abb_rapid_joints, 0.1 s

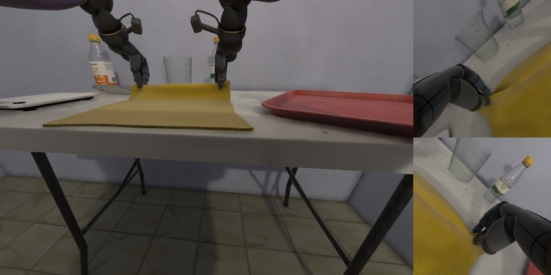R joints 118 3 -93 62 62 -69 61, 756 14 52, 4 0 -100, 100 6 4, 0, tips 17 25 105, 26 40 106, 7 40 106. L joints 112 43 -84 86 61 -70 49, 751 269 53, 4 1 -100, -100 -6 -4, 0, tips 17 -30 107, 26 -43 107, 7 -43 107. Torso joints 83. Head 6 24. Camera 299 10 75, 91 9 -41, 10 -99 0
T_ROB_R: MoveAbsJ [117.9,2.9,-92.6,61.8,62.4,-69.5,61.5], vmax, fine, tool0;
T_ROB_R: g_MoveTo 0.0;
T_ROB_R: Set_thumb [17.2,25.2,104.8];
T_ROB_R: Set_index [26.3,39.6,105.8];
T_ROB_R: Set_middle [7.2,39.6,105.8];
T_ROB_L: MoveAbsJ [112.4,43.5,-83.5,85.8,60.6,-69.7,49.2], vmax, fine, tool0;
T_ROB_L: g_MoveTo 0.0;
T_ROB_L: Set_thumb [16.7,-29.6,106.5];
T_ROB_L: Set_index [26.3,-42.6,107.4];
T_ROB_L: Set_middle [7.2,-42.7,107.4];
Set_torso [82.8];
Set_head [5.9,23.9];

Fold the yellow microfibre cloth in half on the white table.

T_ROB_R: MoveAbsJ [119.0,3.9,-92.4,64.7,61.9,-70.6,63.1], vmax, fine, tool0;
T_ROB_R: Set_thumb [20.2,55.6,91.8];
T_ROB_R: Set_index [26.3,20.6,92.8];
T_ROB_R: Set_middle [7.2,28.9,100.2];
T_ROB_L: MoveAbsJ [113.3,44.5,-83.2,87.9,60.5,-70.7,50.1], vmax, fine, tool0;
T_ROB_L: Set_thumb [21.2,-64.4,88.9];
T_ROB_L: Set_index [26.3,-19.9,92.0];
T_ROB_L: Set_middle [7.2,-29.0,99.7];
